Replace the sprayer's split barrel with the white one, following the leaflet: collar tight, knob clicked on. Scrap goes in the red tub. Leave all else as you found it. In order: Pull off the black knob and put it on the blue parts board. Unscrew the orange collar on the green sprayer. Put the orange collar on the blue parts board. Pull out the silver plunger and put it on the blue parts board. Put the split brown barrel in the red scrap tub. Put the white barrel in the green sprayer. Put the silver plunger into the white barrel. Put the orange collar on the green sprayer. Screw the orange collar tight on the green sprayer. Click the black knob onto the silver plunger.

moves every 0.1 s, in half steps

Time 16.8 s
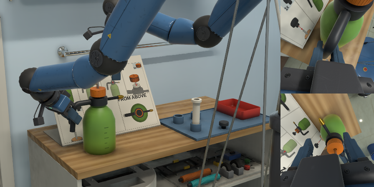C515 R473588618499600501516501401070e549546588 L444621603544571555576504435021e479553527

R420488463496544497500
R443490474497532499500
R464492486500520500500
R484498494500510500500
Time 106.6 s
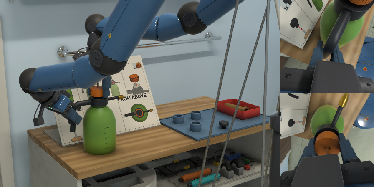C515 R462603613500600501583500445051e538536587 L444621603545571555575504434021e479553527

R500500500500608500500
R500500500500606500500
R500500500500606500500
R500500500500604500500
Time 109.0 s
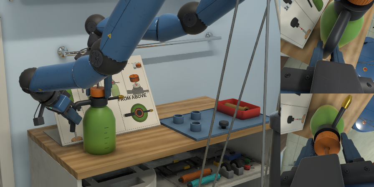C515 R462603613500600501596500472060e538536587 L444621603544571555576504435021e479553527

R499500498500408500500
R502500499499450498500
hold
hold
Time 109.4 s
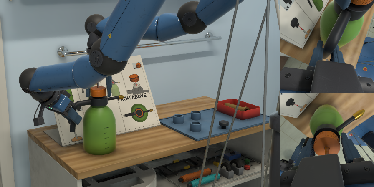C515 R462603613500600500600500504060e537535587 L444621603544571555576504435021e479553527

hold
R499500498500500500480
hold
R500498500
hold
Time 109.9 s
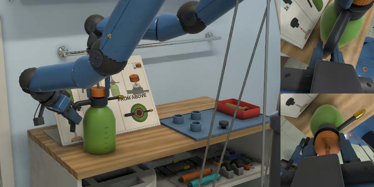C515 R462603613500600500600500504051e537535587 L444621603544571555576504435021e479553527

hold
hold
R500498500501516502500
R500498500501556502500
R500500500500588500500
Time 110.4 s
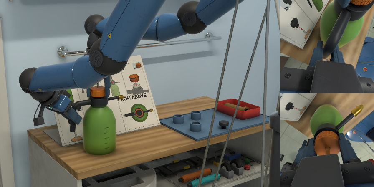C515 R462603613500600500599500485051e537535587 L444621604544571555575504434021e479553527

R501500502500598500500
R503500501500600500500
R503498501501602502500
R503498501500590500500
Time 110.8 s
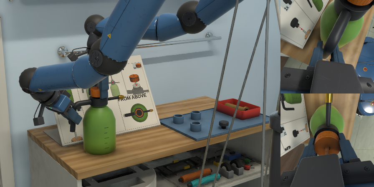C515 R462603613500600500561500421051e537535587 L444621604544571555575504434021e479553527

R503500501500562500500
R502500499500540500500
R502498499502530499500
R501498502500526500500
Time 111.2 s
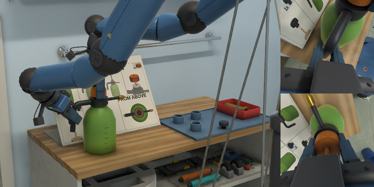C515 R462603613500600500530500404051e537535587 L444621604544571555575504434021e479553527

hold
hold
R501500502503512501500
R499498503502518499500
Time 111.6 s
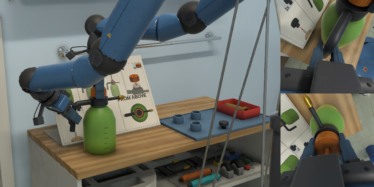C515 R462603613500600500522500402051e538536587 L444621604544571555575504434021e479553527

R499498503500514500500
hold
hold
R500500500500500500500
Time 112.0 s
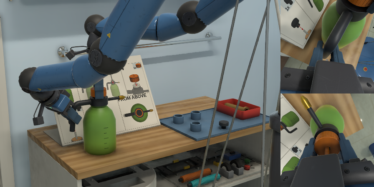C515 R462603613501600499518499402051e537535587 L444621604544571555576504435021e478553527

hold
hold
hold
R500500500500500500500
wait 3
R500500500500500500519
hold
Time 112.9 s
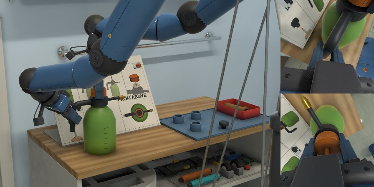C515 R462603612501600500518500402051e537535587 L444621604544571556576504435021e479553527

hold
hold
hold
R501488502501504502500
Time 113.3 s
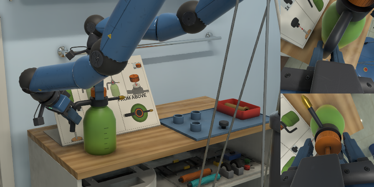C515 R462603613501600500518500402070e537535587 L444621603544571556576504435021e479553527

R501470502
R501446502500502500500
R499422503
R507422505500496500500
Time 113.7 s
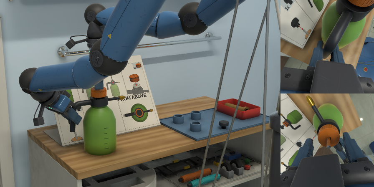C515 R462592613500600500516500401070e538536587 L444621603544571556576504435021e479553527

R522440509500490500500
R547472520501478502500
R575502533502464504500
R593528542504454505500
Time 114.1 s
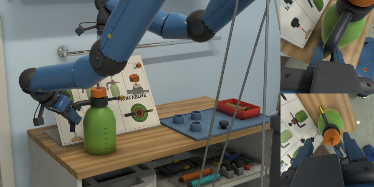C515 R472585617498600501532502405070e546544588 L444621603544570556576504435021e479553527

R601546545506448504500
R606556545506448504500
R605556543506448504500
R603554544508448503500
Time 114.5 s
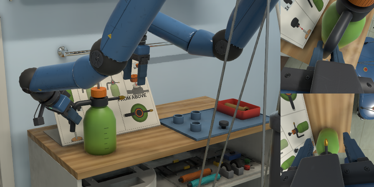C515 R495596627493600504566508425070e566557586 L444621603544571556576504435021e479553527

R603552544510450502500
R603554544512450501500
R601554545511448499500
R599554545513450498500
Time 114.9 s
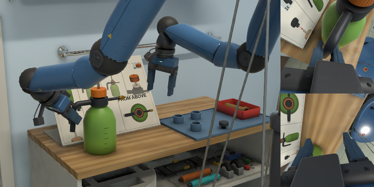C515 R517607637489599508589513457070e584565581 L444621603544571556576504435021e479553527

R599554545514450498500
R601552545514448498500
R603552544514450498500
R603554544515450495500
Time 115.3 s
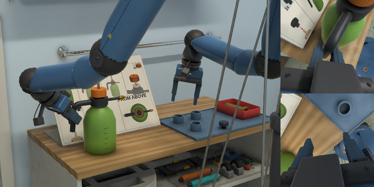C515 R540619646486598513599515495070e596568575 L444621603544571555576504435021e479553527

R603554544516450492500
R604552546516450492500
R603550548516452492500
R592546544516456492500
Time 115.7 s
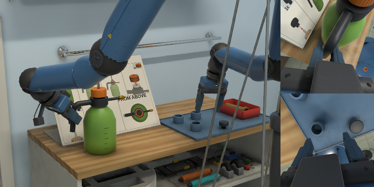C515 R563631656484597519594509534070e601568571 L444621603544571555576504435021e479553527

R580540537514462491500
R559530527510472493500
R538518519506482495500
R519508511505492496500
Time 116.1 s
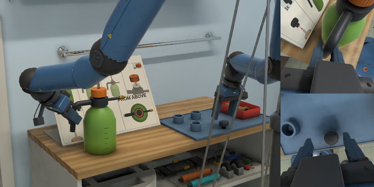C515 R576638662484596522584501554070e602568572 L444621603544571555576504435021e479553527

R506502504
hold
R500500500500500500500
hold
R500500500500500500482
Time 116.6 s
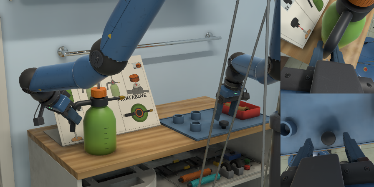C515 R577638663484596523583500555070e602568572 L444621603544571555576504435021e479553527

R500510500
R501528502
R501538502
R501538502
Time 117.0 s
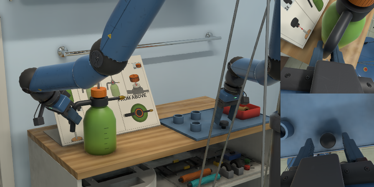C515 R577643663485596523583500555059e602568573 L444621603544571555576504435021e479553527

R501526502
hold
hold
hold
hold
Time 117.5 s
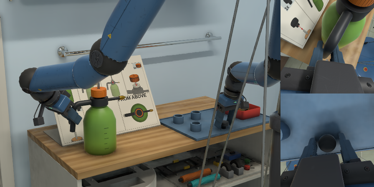C515 R577647663485596523583500555052e602568574 L444621603544571555576504435021e479553527

R500500500500500500460
R500500500500500500460
R500500500500500500460
R500500500500500500460
R500500500500500500490
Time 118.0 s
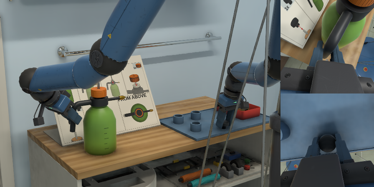C515 R577647663485596523583500555036e602568574 L444621603544571555576504435021e479553527

R500498500500500500490
R500496500500500500490
R500482500
R496464497
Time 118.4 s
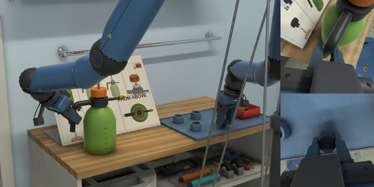C515 R577644663485596523584500555036e602568574 L444621603544571555576504435021e479553527

R479438488500496500500
R455422480500492500500
R425424469500488500500
R400434459498484501500
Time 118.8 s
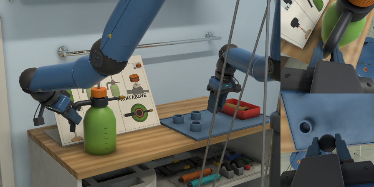C515 R565628658483596523580499561036e602569570 L444621603544571555576504435021e479553527

R390442451498482501500
R387446450498482501500
R387450450498480501500
R387452450498480501500
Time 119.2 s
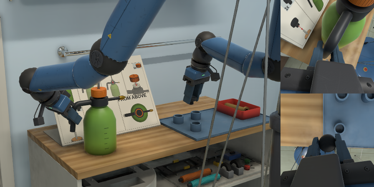C515 R540617647481596520570499571036e599568571 L444621603544571555576504435021e479553527

R385452449499480503500
R385450449499480503500
R385450449500482500500
R385450449500482500500
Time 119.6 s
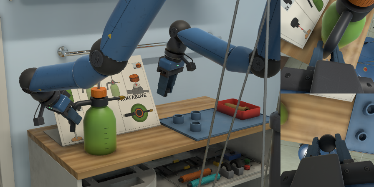C515 R515606636478596517560499580036e590567576 L444621603544571555576504435021e479553527

R386452446498480501500
R386452446498480501500
R385452451498482501500
R386450452498482501500
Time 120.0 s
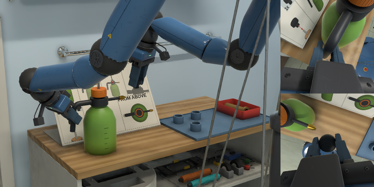C515 R490595625476596513548500588036e574562581 L444621603544571555576504435021e479553527

R388452452499480503500
R393454452501482502500
R404458457500484500500
R421464465500486500500
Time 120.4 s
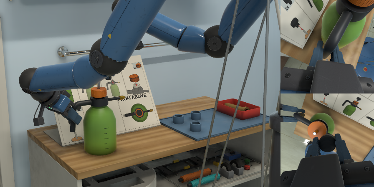C515 R468586616475596510536500593036e556553583 L444621603544571555576504435021e479553527

R447476477499490503500
R469484486
R488492494500498500500
hold
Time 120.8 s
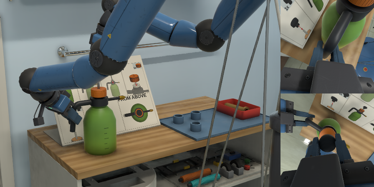C515 R462583613474596509532500595036e550548583 L444621603544571555576504435021e479553527

hold
R501498497
R503498496
R503500496
R501502497
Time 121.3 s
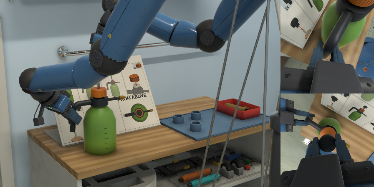C515 R462583613474596509532500595036e550549582 L444621603544571555576504435021e479553527

R502512499
R502520499
R500514500
R500506500
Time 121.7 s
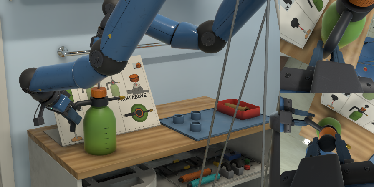C515 R462586612474596509532500595036e551549582 L444621603544571555576504435021e479553527

hold
hold
R500506500
R500512500
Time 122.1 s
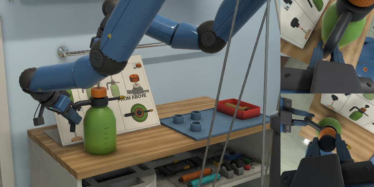C515 R462587612474596509532500595036e551549582 L444621603544571555576504435021e479553527

R500510500
R500500500
R502488499
R500474500
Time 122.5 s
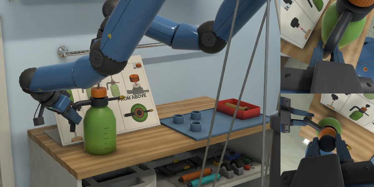C515 R462587612474596509532500595036e551549582 L444621603544571555576504435021e479553527

R500464500
R500466500
R500478500
hold
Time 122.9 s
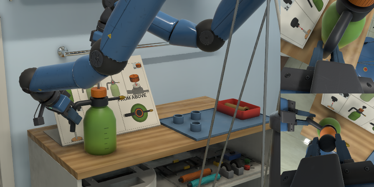C515 R462581612474596509532500595036e550548583 L444621603544571555576504435021e479553527

hold
hold
R500510500
R500520500
